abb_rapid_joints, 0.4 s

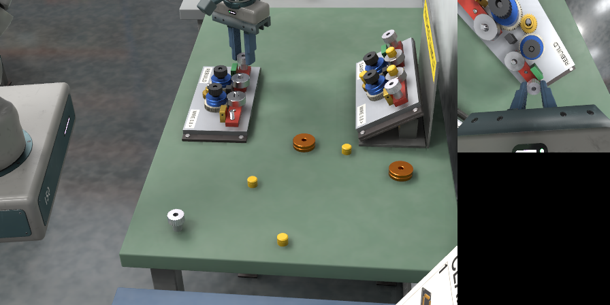R joints -64 49 -42 96 41 51 136, 504 317 57, 0 1 -100, -76 65 0, 24. Torso joints 574. Base. Camera 502 -984 790, -3 80 -60, 100 -2 -7
MoveAbsJ [-64.2,48.5,-42.3,96.1,40.7,51.3,135.8], vmax, fine, tool0;
g_MoveTo 24.1;
Set_torso [574.2];
Set_base [0.0,0.0,0.0];

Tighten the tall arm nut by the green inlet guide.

MoveAbsJ [-60.7,46.2,-36.6,96.2,35.0,48.6,114.7], vmax, fine, tool0;
g_MoveTo 39.1;
